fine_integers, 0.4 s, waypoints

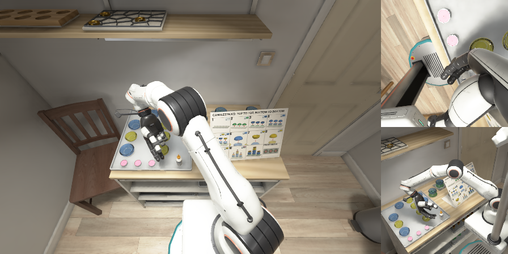R 385 308 186, -83 -51 -23, 19 13 -97, 90, tips 22 11 177, 33 122 178, 9 121 178, -14 57 94, -30 55 85. Base. Head 0 50. Camera 19 158 828, 64 0 -77, 0 -100 0
38529,30767,18588,-9999,-18152,14339,8982,2172,1062,17674,3332,12224,17842,915,12124,17828,-1415,5692,9374,-3022,5532,8453,0,0,0,-12,8808

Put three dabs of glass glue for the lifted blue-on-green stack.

35085,29333,17370,-6925,-18946,16232,6798,2078,2187,17676,3332,11052,17842,914,11012,17833,-1428,5764,9324,-2989,5530,8448,12,-11,3,-15,8808
